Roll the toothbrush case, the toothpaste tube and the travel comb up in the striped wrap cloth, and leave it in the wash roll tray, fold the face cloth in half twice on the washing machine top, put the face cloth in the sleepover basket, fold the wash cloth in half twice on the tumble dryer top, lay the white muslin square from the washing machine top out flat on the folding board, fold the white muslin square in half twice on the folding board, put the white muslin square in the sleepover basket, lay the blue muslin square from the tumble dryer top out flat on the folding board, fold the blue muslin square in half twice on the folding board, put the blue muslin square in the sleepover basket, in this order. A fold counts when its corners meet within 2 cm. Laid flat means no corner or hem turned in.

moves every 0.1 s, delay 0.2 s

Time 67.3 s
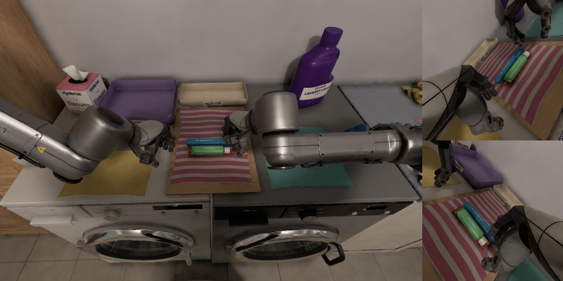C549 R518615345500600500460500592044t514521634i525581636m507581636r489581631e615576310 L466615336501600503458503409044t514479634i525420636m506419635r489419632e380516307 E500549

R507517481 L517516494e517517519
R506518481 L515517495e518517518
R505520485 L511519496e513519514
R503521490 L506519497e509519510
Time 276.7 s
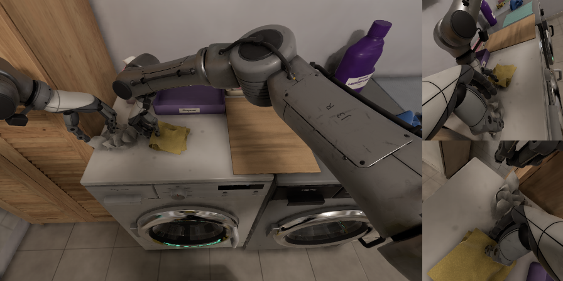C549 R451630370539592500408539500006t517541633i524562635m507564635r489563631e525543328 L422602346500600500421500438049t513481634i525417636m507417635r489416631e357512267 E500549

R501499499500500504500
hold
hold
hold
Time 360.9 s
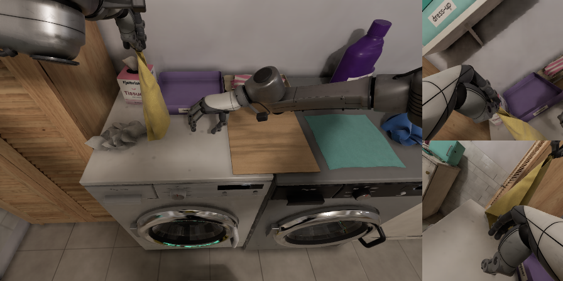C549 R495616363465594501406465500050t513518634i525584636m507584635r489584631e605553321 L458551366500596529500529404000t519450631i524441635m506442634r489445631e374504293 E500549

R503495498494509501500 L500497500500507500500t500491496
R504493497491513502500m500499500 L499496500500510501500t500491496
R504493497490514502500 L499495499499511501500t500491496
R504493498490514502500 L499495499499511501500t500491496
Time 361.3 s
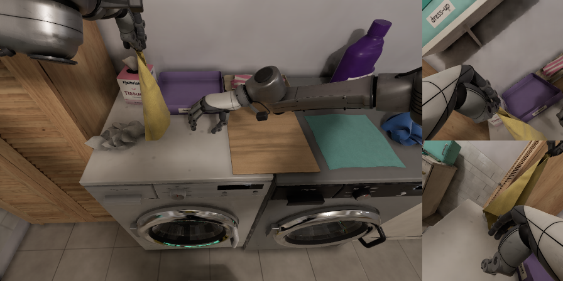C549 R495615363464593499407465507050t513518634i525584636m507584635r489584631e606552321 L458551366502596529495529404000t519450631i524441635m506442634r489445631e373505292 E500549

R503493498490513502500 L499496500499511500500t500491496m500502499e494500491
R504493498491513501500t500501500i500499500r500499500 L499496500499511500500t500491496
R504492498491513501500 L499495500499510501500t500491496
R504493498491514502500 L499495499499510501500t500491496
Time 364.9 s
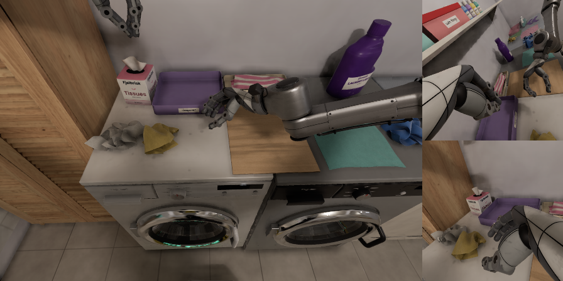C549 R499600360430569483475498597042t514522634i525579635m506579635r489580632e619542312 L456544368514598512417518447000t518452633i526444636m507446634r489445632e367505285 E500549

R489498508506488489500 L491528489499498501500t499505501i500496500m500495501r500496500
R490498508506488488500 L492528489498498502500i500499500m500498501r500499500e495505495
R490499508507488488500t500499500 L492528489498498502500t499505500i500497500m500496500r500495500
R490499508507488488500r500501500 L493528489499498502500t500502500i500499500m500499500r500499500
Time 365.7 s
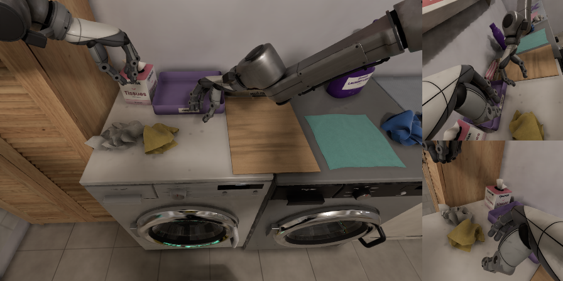C549 R491601367463590478441496581043t514521634i525580636m506580635r489581632e594515322 L448569360510599508420513441007t517461635i525438636m507438636r489438631e361511279 E500549

R490501508507487490500 L495528490499498501500t499504500i500497500m500497500r500497500
R489504508507486492500 L498529493498497502500t500501500i500499500m500501500r500501500e500507506
R490508508507486494500 L500530494498497502500t499503500i500496500m500497500r500497500
R490510508507485496500 L501531494498497502500t500500499i500499500m500499500r500499500
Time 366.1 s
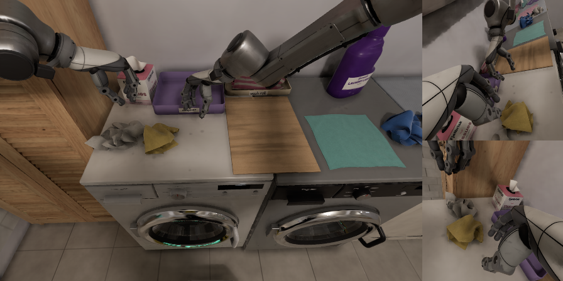C549 R487602371481596482427499568044t514521634i525581636m506581635r489581632e578506324 L445581356508600506422509438011t516463635i525436635m506436635r489435631e359515277 E500549

R490511508507485497500 L500531494499498502500t499503500i500497500m500496500r500496500
R489510507507485497500 L499530494499498502500t500501500i500500501m500499500r500499500
R489509507507484496500e486522509 L499530493498497502500t499504500i500497500m500496500r500496500
R489510508508484496500e485521508 L499530493498497502500t500501500i499500500m500500499r500499500
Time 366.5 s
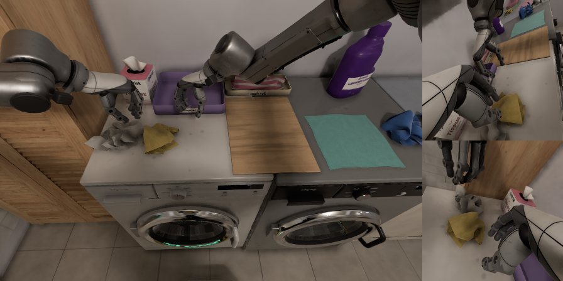C549 R482607375491599488414498550044t514521634i525581636m506581635r489581632e570510327 L444595354504600503424505435016t516465634i525433635m506433635r489433631e359520279 E500549

R489510508507485497500 L500531494499497502500t499503500i500497500m500497500r500497500
R489510507507485497500 L500530495499497502500t499506500i500494500m500494500r500494500
R492507505505489498500 L500522496t499509500i500490500m500491500r500491500
Lt498510500i500489500m500489500r500490500
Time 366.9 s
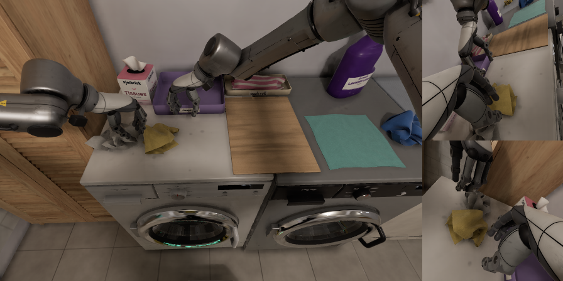C549 R477612379498600497404499529044t514521634i525581636m506581635r489581632e564517330 L444608351501600500427501431021t515468634i525431636m506431635r489430631e358527282 E500549

Lt498510500i500490500m500490500r500491500
Lr500494500
hold
hold
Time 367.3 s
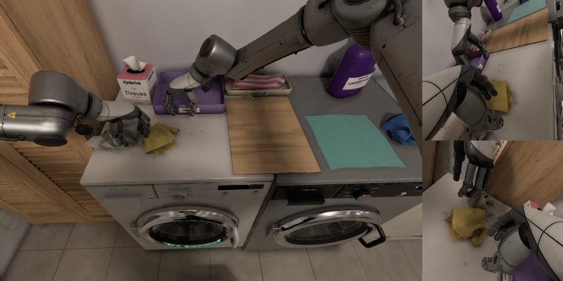C549 R476613381500600500402499522044t514521634i525581636m506581635r489581632e561520331 L443612351501600500428500431046t514480634i525418636m506418635r489418631e358531283 E500549

L500503501502505497500t500499500i500501500m500501500
L500506503504510493500t500498500r500501500
L500508504505512490500m500502500
L500507504505512490500t500498500i500502500e503494504
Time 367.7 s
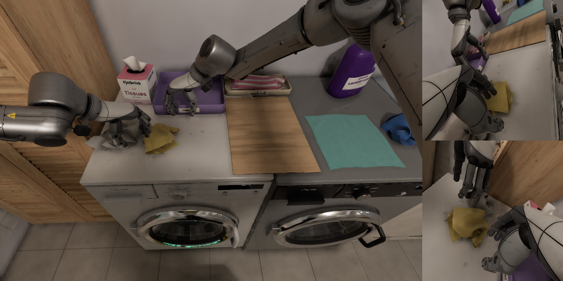C549 R476613381499600500403499522044t514521634i525581636m506581635r489581632e561520331 L443613351504600502425504434049t513482634i525417636m506417635r489416631e358531283 E500549

L501506502504509492500t500496500i500503500r500501500e506490507
L502503502503506495500t500499500i500501500r500501500
L508505499502505495500e513484517
L512507497501506494500e529464532
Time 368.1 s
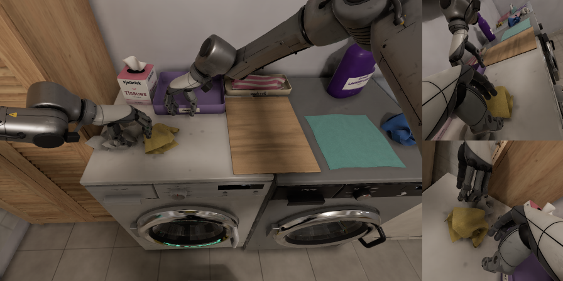C549 R476613381499600500403499522044t514521634i525581636m506581635r489581632e561520331 L444616353517598506417518447043t514479634i525420636m506418635r489417631e359529283 E500549

L502504500502505496500i500501500m500501500r500501500e543446537
L492500507505504497500i500501500e539458530
L494502507505508494500t500499500e522488521
L498507503505512492500m500501500r500501500e511512519
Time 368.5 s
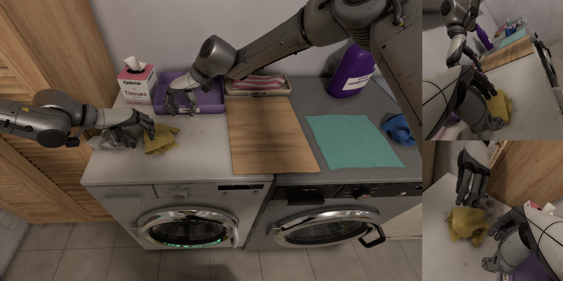C549 R476613381499600500403499522044t514521634i525581636m506581635r489581632e561521331 L445618354525596509415526454044t514479634i525420636m506419635r489418631e368516293 E500549

L500510502505513491500i500502500e506520517
L501510504505513490500t500497500r500502500e503527516
L502509504504512490500t501493499i500504499m500501500e501531514
L501506502503508493500t500499500i500500499
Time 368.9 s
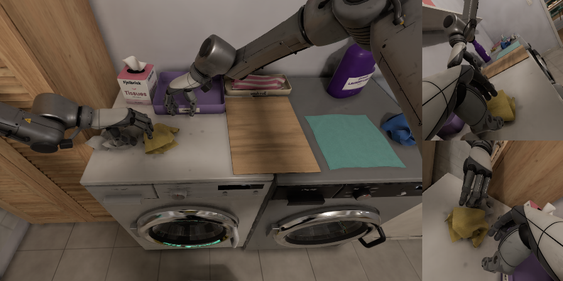C549 R476613381500600500403499522044t514521634i525581636m506581635r489581632e561520331 L445621357538592511413539471042t514478634i525421636m506420635r489419631e374515299 E500549

Li500499500m500501500
hold
L502499498500500500500
hold
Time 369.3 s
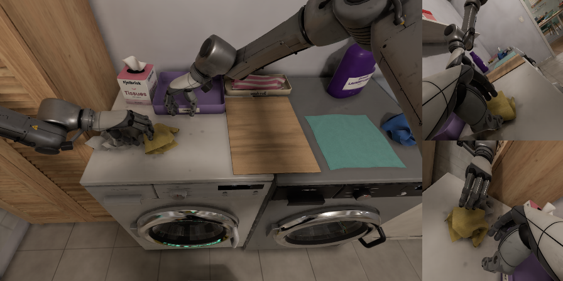C549 R476613380499600500403499522044t514521634i525581636m506581635r489581632e561520330 L445623358546588510414547481039t514476634i525422635m506421635r489421631e374523302 E500549

L501502499
L501504500500500499500
L502504500e499510502
L502504499e498511501
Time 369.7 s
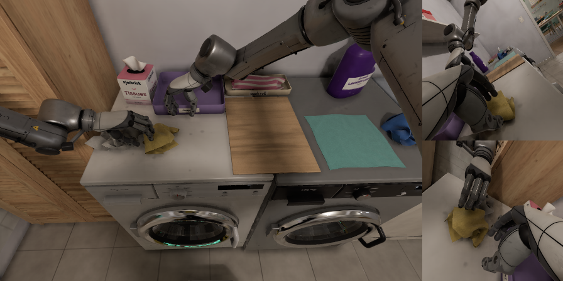C549 R476613381499600500403499522044t514521634i525581636m506581635r489581632e561520331 L445624358546588510414547481039t514477634i525421635m506421635r489421631e374523302 E500549

L501505499e499511502
L502505500500500499500e500511503
L503504500e500511503
L504503500500500499500e500511503
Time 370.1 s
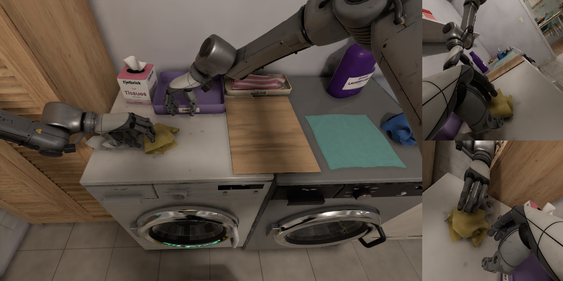C549 R476613380499600500403499522044t514521634i525581636m506581635r489581632e561520331 L445626358547588510414548481039t514477634i525421635m506421635r489421631e373527302 E500549

L504502500e500508502
L505501500e501508503
L506499500e501505502
L507498500e501504502
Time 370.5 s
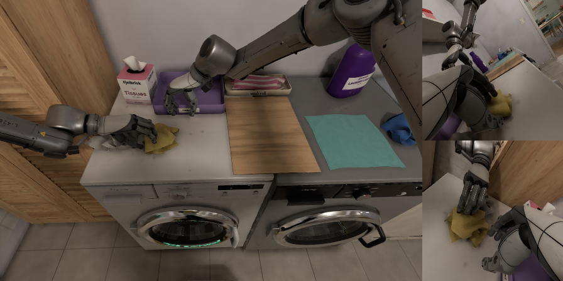C549 R476613380499600500403499522044t514521634i525581636m506581635r489581632e561520331 L447628359548587510415549481039t514477634i525421635m506421635r489421631e372530302 E500549

L507499500e501505502
L507499500e501505502
L506499500e501505502
L506498500e501504502
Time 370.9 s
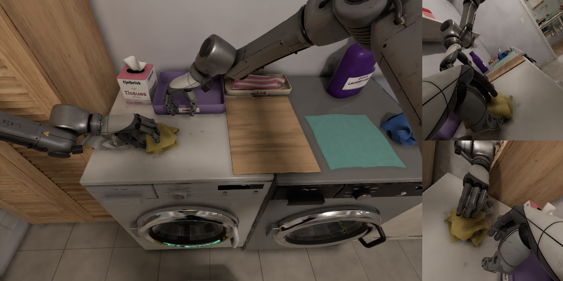C549 R476613380499600500403499522044t514521634i525581636m506581635r489581632e561520331 L449627359548587510415549481039t514477634i525421635m506421635r489421631e372532302 E500549

L507498500e501505502
L507498500e501505502
L505499499
L503498499
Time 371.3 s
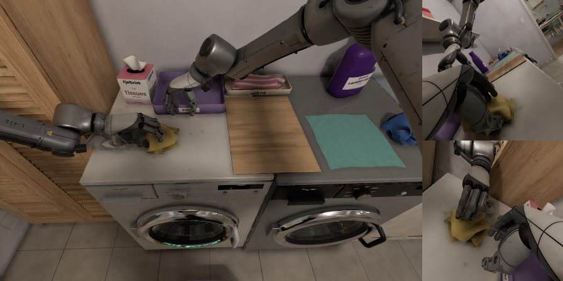C549 R476613380499600500403499522044t514521634i525581636m506581635r489581632e561520331 L451627360548587510415549481039t514477634i525421635m506421635r489421631e371533302 E500549

L502499499
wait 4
L501498499
hold
hold
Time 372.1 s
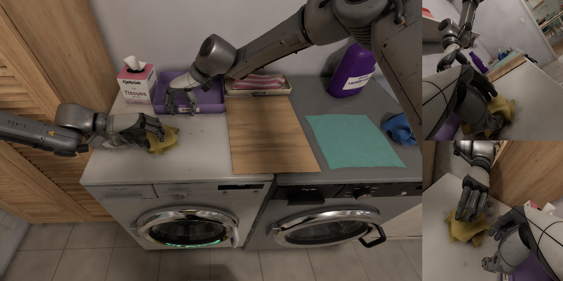C549 R476613380499600500403499522044t514521634i525581636m506581635r489581632e561520331 L452627360548587510415549481039t514477634i525421635m506421635r489421631e371534302 E500549

hold
L501500499500500503500t500498500i500503500m500503500r500503500
L501501499499500507500t501494499m500501500r500506500e502497502
L500501499499500508500t501484496i499508498m500504499
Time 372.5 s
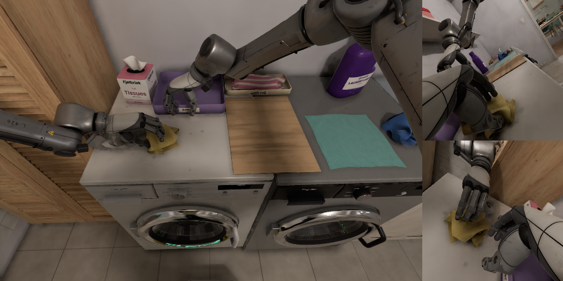C549 R476613380499600500403499522044t514521634i525581636m506581635r489581632e561520331 L452627360548587510415549481039t514477634i525421635m506421635r489421631e371534302 E500549

L499501499499500507500t502474493i499513497m500507498r500504500
L499501499499500507500t502475492i499514497m500508498e504498504
L500501499499500507500t501483494m500507498r500503500
R501499499 L499501500499500507500t499491497i499507498m500506499r500505500
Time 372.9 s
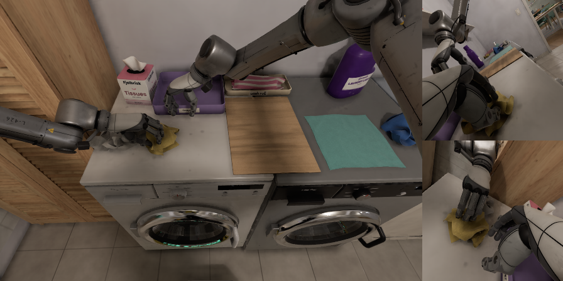C549 R476613380499600500403499522044t514521634i525581636m506581635r489581632e561520331 L452629360538592508410539481010t518456630i524433633m506428634r489427631e372532303 E500549

L499500499498500506500t499493498i499507498r500505500
L499500499499500504500t499492497i499508497m500505499r500504500
L498500499t499491496i499510497m500506499r500503500e500502500
L497500499t500490496r500503500e499505500
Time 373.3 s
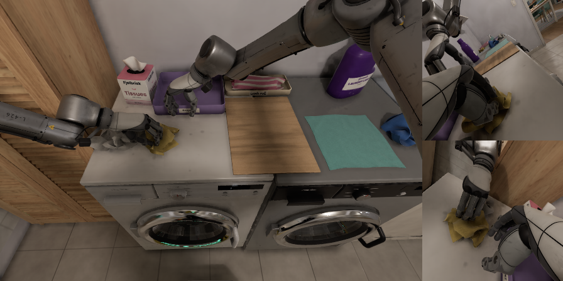C549 R476614381499600500403499522044t514521634i525581636m506581635r489581632e561521331 L451630360530595506407531480000t519450628i524436633m506432634r489432631e373530304 E500549

L497500499t500490496m500506498e500504501
L498499499t500489496i499511497m500505499r500502500
L499500498t500489495i499512496r500502500
Lt500488495i499513496r500502500
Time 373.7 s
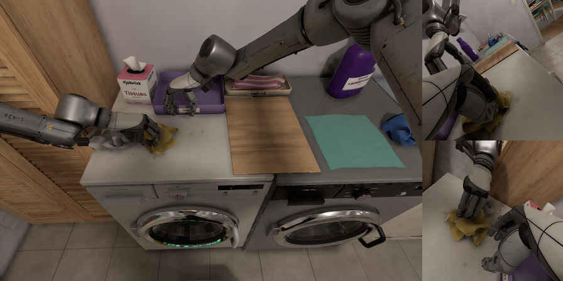C549 R476613381500600500403499522044t514521634i525581636m506581635r489581632e561520331 L449630360529595506407530480000t519449629i524435634m506437633r489435631e373530303 E500549

Lt500488495i499514496m500503499r500503500
Lt500487495
Lt500487494i498514495m500504499r500502500
Lt501486494i498515495m500505499r500502500
Lt501486493i498515494
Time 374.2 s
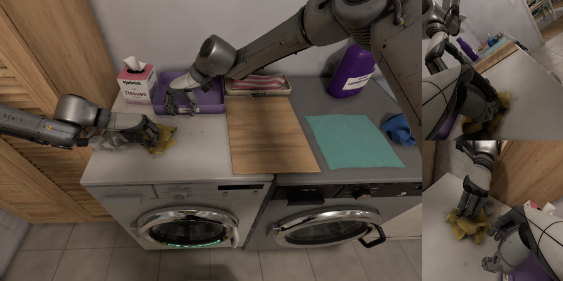C549 R476613381499600500403499522044t514521634i525581636m506581635r489581632e561520331 L449630360529595506407530480000t519449630i525436635m506438633r489439631e372530303 E500549

L500498499t501485493
L497493497499498502500t501485493i498516494m500505498r500502500
L494487494499496503500t501485493e492493489
L493483492499495503500t501485493
L492483492499494504500t501484493
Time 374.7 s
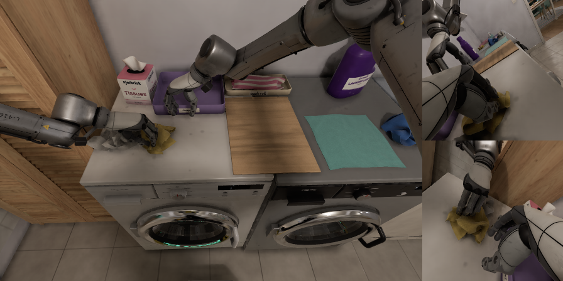C549 R476613380499600500403499522044t514521634i525581636m506581635r489581632e561520330 L448628359528596506407528478000t519449630i525436635m507439634r489441632e372529302 E500549

L493483494499494504500t501484493
L494484493499495504500t501484493m499506498
L494484493499495503500t501484492
L493485493499496503500t501484492i497517493r500501500
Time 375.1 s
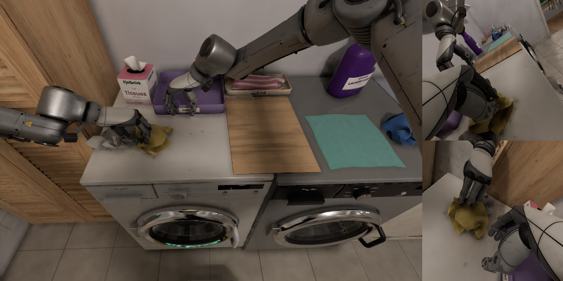C549 R476613381499600500403499522044t514521634i525581636m506581635r489581632e561520331 L444621357522597507408523470000t519449630i525436636m507439634r489442631e368523296 E500549

L496490495499497502500t501484492m500506497
L499495498t501484492
Lt501484492
Lt501484492
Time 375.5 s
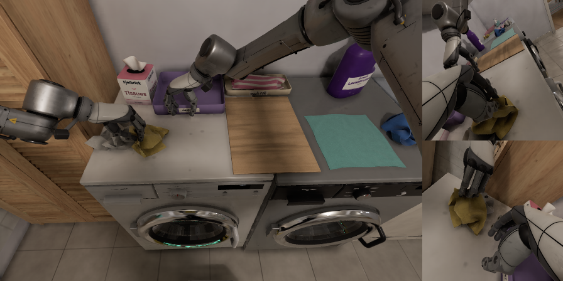C549 R476613381499600500403499522044t514521634i525581636m506581635r489581632e561520331 L441617355518598507409520465000t519449630i525436636m506440634r489443632e367517291 E500549

Lt501484492
Ri500499500m500499500 Lt501484492
R499501498501499501500 L504493497500502502500t501484492
R496506497501497503500t500501500r500499500 L507485496499504503500t501484492e510484506
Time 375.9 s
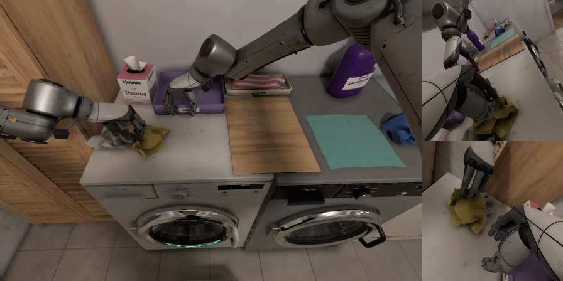C549 R476613381499600500403499522044t514521634i525581636m506581635r489581632e561520331 L441617355518598507409520465000t519449630i525436636m506440634r489443632e367517291 E500549

R495509496501495504500i500499500m500499500 L508479495499505504500t501484492e512480505
R495509496501495505500 L508479495498505505500t501484492e513479505
R494509496501496505500t500503500i500498500r500499500 L508479494498505505500t501484492e514479505
R494509497501496505500t500501500i500499500 L508480494498504504500t501484492e514480504
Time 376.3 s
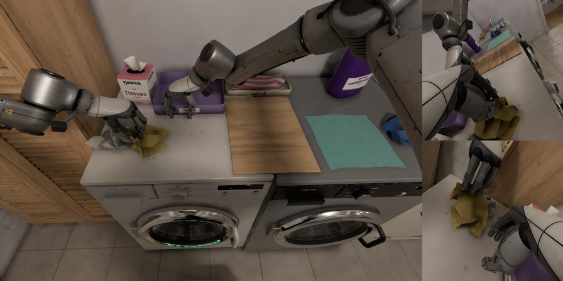C549 R474616380495600501402495517042t514522634i525580636m506580635r489580632e562525332 L443611353514599505406515469000t519449630i525436636m506440634r489443631e369512292 E500549

R496507497m500499500 L505485495498503503500t501484492e510487503
L503493497t501484492e506495504
R500499498500499501500 Lt501484492
Lt501484492
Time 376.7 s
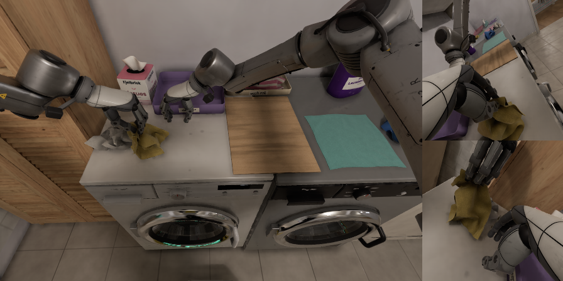C549 R471619379490600502401490513040t514523634i525579635m506579635r489580632e564532333 L445604352509600502404509474000t519449630i525436636m506440634r489443631e373504292 E500549

R502499499500500500500 Lt501484492
Lt501484492
Lt501484492
Lt501484492
